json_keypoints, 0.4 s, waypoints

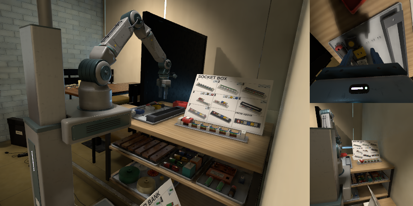R 597 33 93, 0 0 -100, -32 -95 0, 55. Base. Camera -367 -729 323, 74 64 -22, 66 -75 5
{"arm": {"points": [597.4, 33.8, 213.0, 609.0, 68.9, 92.8, 585.1, -2.4, 93.2]}, "base": [0.0, 0.0, 0.000]}

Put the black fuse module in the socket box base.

{"arm": {"points": [616.7, 69.5, 186.5, 623.4, 106.7, 66.6, 609.0, 32.9, 66.4]}}
